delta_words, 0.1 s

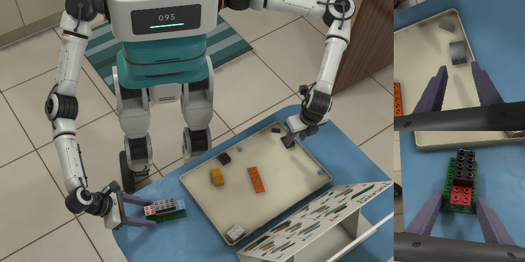R -113 1445 683, 71 68 18, 24 0 -97, 62. L 370 1393 940, -7 98 16, 93 0 38, 44. Base. Camera 1462, 2 82 57, 100 -3 0

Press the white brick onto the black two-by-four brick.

R down 3 away 1 tipaway 0 close 10 L right 1 away 1 B500500500
